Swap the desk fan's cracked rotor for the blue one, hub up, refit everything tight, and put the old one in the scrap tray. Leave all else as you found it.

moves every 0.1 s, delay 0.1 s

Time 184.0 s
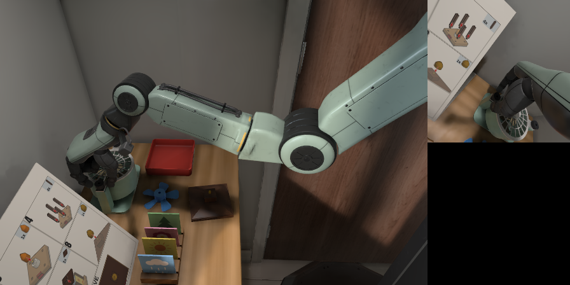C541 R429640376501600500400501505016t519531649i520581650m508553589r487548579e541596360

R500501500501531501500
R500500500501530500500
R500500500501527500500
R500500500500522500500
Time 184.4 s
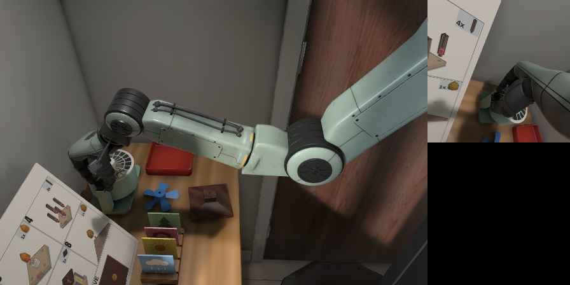C541 R429640375500600499413500550016t519531649i520581650m508553589r487548579e541597354

R500501500499518499500
R499500501500512499500
R500500500500505500500
R500500499500501500500
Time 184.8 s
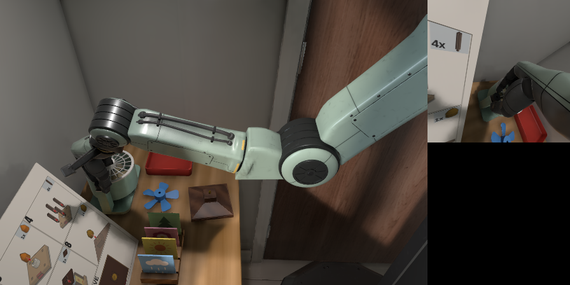C541 R429640375499600499430501572016t519531649i520581650m508553589r487548579e538595351

hold
R500500500t501502500
R501501500t500505500i500496500
R502501499t500506500i500495500
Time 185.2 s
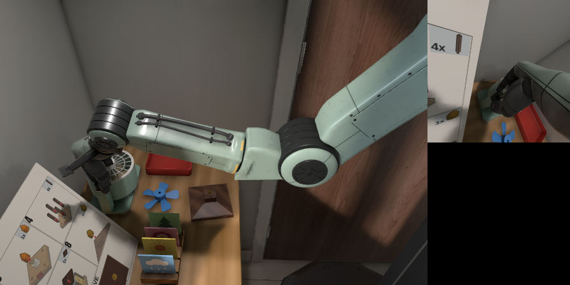C541 R429640375499600499431501573016t519532649i520581650m508553589r487548579e538595351

Rt500505500i500495500
Rt500505500i501495500
R500500500t500500499i501495500
Rt500503499i500497499
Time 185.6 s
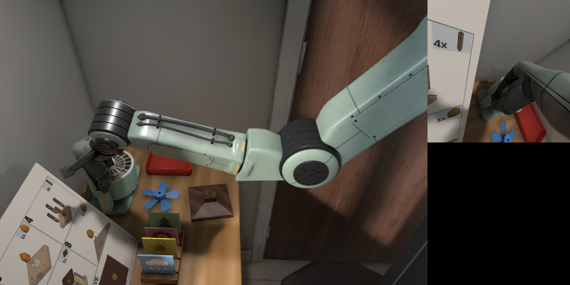C541 R429641375499600499431501572008t519537649i521576651m508553589r487548579e538595351

Rt501507498i501494498m500500497r500501497
Rt501508498m500500496r500500496
hold
R500500500500497500500m500500496r500500497
R499500500500492500500i500494498m500500496r500500497
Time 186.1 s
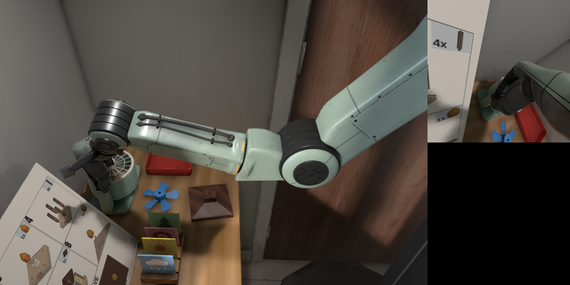C541 R429641375499600499431501572007t520538648i521575650m508553586r487548576e538595351

R499499500500488500500m500500496r500500497
R500499500500485500500m500500496r500501497
R500500500500483500500
R500500500500481500500
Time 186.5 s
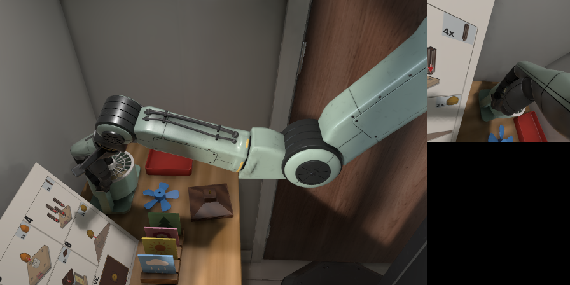C541 R429641375500600499420501560007t520538648i521575650m508553581r487549572e540596353

R500500499499479500500i501494499m500500498r500501498
R500500499499478500500
R500500500499476501500
R500500500499475500500
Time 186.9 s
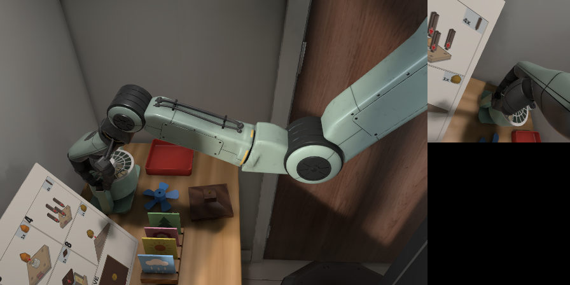C541 R429641375501600499405501532007t520538648i521576650m508553578r487550570e542597356

R500500500500475500500
R500500499500474500500
R500500499499474500500
R500500500499475500500
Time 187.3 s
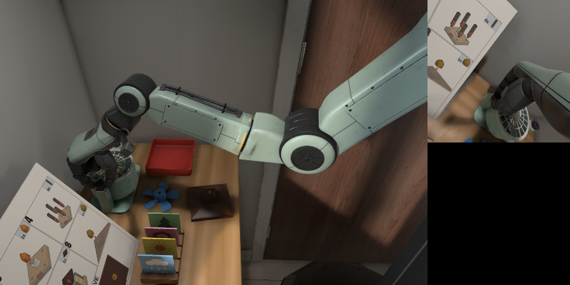C541 R430641376501600500400501492007t519538648i521576650m509553578r487550569e541596362

R500500499499475500500
R500500499500476500500
R500500499500477500500
R501500499499479499500
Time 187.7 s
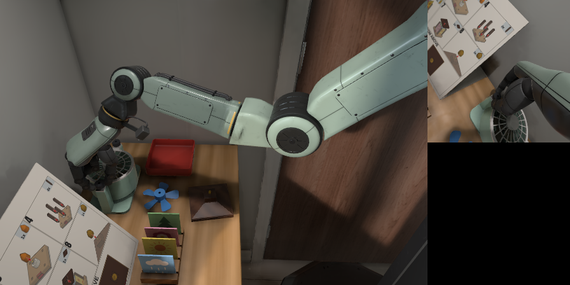C541 R429641376501600500410500456007t519538648i521576650m509553578r487550569e535590367

R501500499499481499500
R500500500500482500500
R500499501500485500500
R500499501500488500500
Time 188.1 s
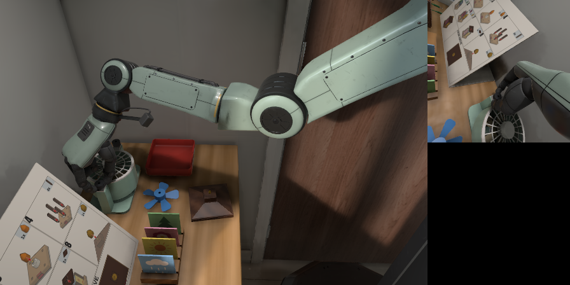C541 R429641376501600500428500430007t520538648i521575650m509553578r487550569e528582372

R500499500500492500500t500505499
Rt500503500i501496499m500500502r500500501
Rm500500503r500500502
Ri500496499m500500503
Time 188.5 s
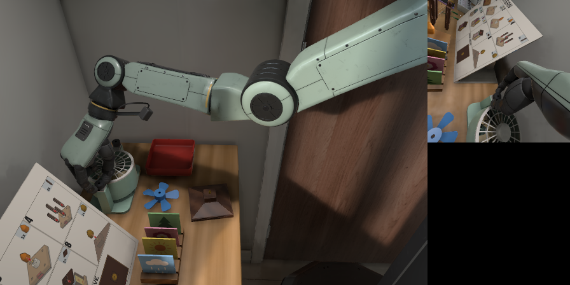C541 R429641376501600500438500422007t520538649i521575650m509553578r487550570e524578374

Rm500500502r500499502
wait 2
Rt500503499i501497499
Rt500501500i500499500
Rt500499500i500501500
hold
Rt500499500i500501500
Rt500498500
Rt500496500i499503500
Rt500495500i499504500m500500502r500500502
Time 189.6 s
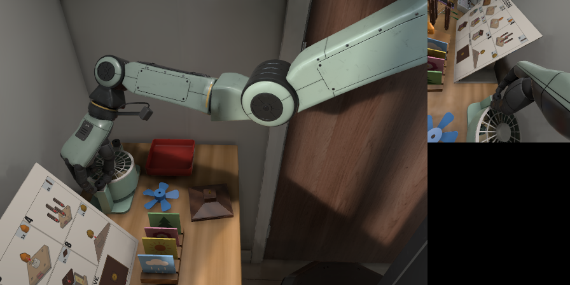C541 R429641376501600500437501422010t520536649i521577650m509553581r487549572e524578374

Rt500497500r500499505
Ri500501500m499500503r500499505
Rm499500503r500499504
Rr500500503
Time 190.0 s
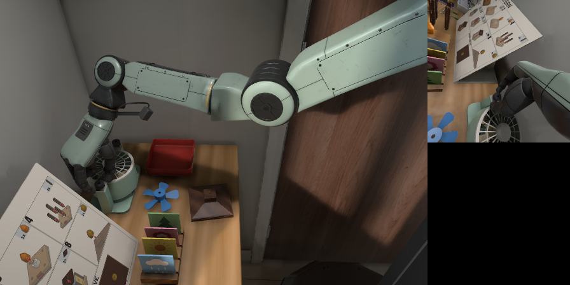C541 R429641376501600500437501422015t520532649i520581650m508553583r487548577e524578374

Rm500500503
hold
Rm500500503
hold
Rm500500502
R500500500500501500500
